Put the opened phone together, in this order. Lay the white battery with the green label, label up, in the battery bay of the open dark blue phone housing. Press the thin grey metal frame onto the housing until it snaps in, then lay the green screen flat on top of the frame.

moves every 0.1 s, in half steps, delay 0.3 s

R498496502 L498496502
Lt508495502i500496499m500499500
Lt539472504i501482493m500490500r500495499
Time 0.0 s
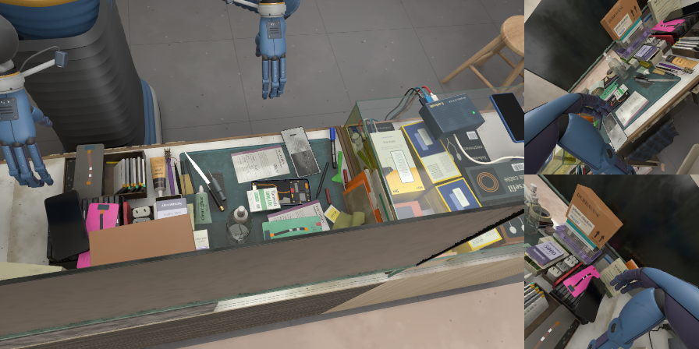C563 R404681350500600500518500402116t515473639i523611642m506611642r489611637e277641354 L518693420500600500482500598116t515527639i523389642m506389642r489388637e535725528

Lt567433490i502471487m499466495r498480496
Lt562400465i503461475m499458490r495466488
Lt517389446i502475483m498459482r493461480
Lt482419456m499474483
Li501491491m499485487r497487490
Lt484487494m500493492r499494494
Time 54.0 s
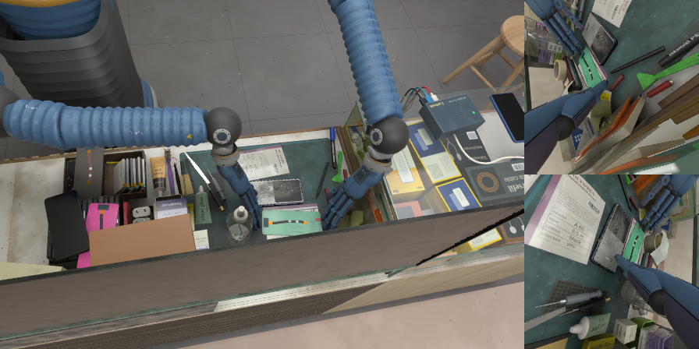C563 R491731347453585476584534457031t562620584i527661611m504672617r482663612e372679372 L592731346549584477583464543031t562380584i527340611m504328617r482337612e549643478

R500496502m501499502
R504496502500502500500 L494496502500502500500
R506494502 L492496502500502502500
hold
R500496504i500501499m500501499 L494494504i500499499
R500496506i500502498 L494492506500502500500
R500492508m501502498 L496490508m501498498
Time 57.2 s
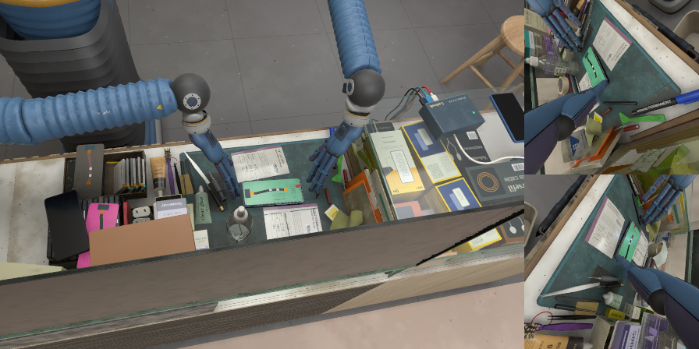C563 R475724362455585472587535466032t562620584i527662610m504672617r482663612e356674363 L581723374550585482578464551031t562380584i527339611m504328619r482337612e552659512

Lm500500499
Lm500502502
R498496502i500502498
Ri500501499 Lm500501501
R500498502i500501499
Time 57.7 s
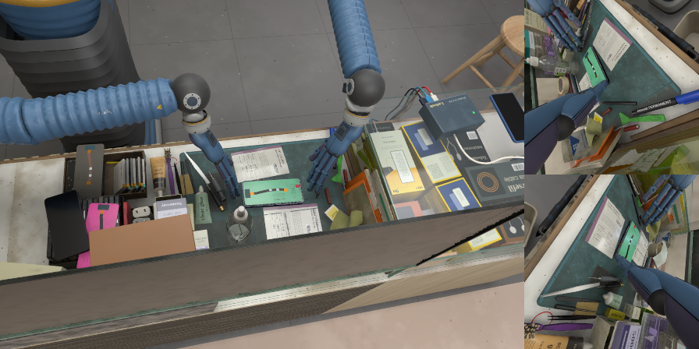C563 R475724362455585472587535466032t562620584i527662611m504672617r482663612e356674363 L581723374550585482578464551032t562380584i527339611m504326616r482337612e552659512

R510510502
R518522502500502500500
R514520502
R506508500
R504498502
R504496504
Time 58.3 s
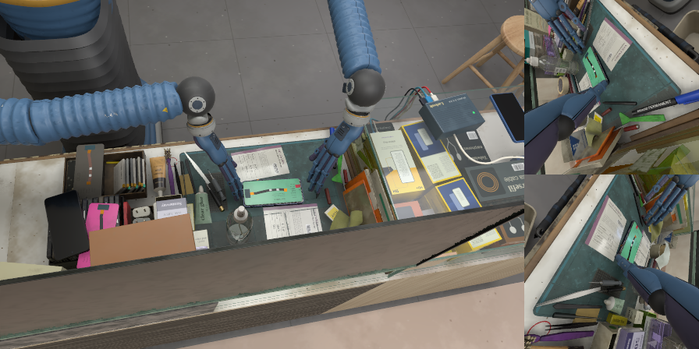C563 R478727362455585472587535466032t562620584i527663609m504672617r482663612e358675364 L581723374550585482578464551031t562380584i527339611m504328617r482337612e552659512

R504496504
R504494504
R500482504
R498470502
R498474500
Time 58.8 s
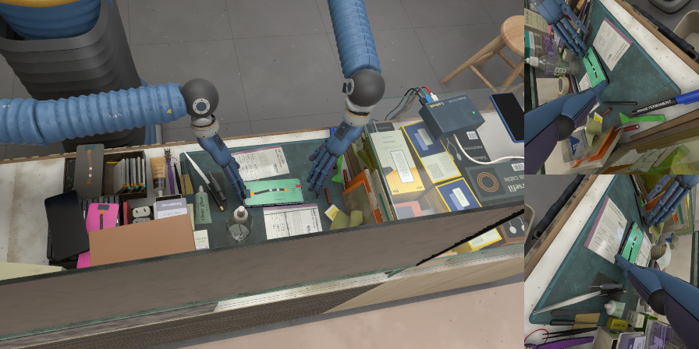C563 R479728363455585472587535466033t562620584i527663609m504673617r482663612e360676365 L581723374550585482578464551031t562380584i527339611m504328617r482337612e552659512

hold
hold
hold
hold
R490460508e504470500 L498460508
R482426514e500428496 L500426518
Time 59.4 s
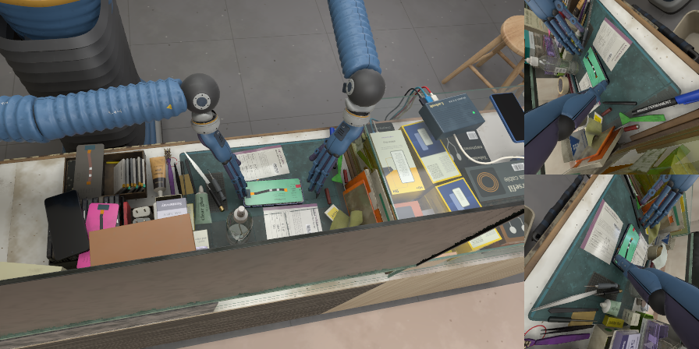C563 R480724363455585472587535466033t562620584i527663609m504673617r482663612e361674365 L581723374550585482578464551031t562380584i527339611m504328617r482337612e552659512

R472412524e492424494 L500412528
R466420532e490426496 L502420536
R462428536e486426496 L502426540
R462430540e486436498 L504430546
R463440552e492432504 L503440556
